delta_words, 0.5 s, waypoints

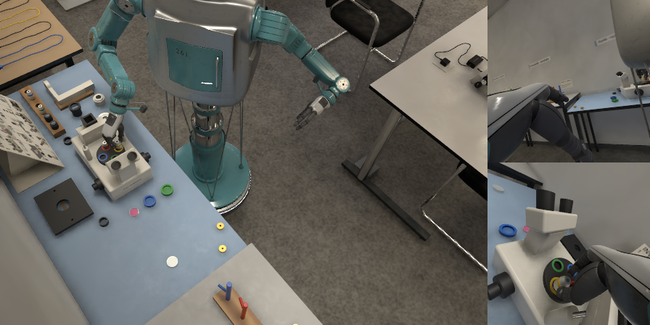R -406 1346 946, 1 100 -1, -55 -1 -84, 9, tips 15 29 124, 16 62 126, 7 45 63. L 295 1320 1065, -68 67 -28, 21 55 80, 96, tips 15 12 123, 21 -106 124, 4 -106 125. Base. Camera 1471, 5 84 54, 100 -6 0

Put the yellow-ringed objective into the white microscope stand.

R up 6 close 9t502516495i503483494m500499501 B500500500
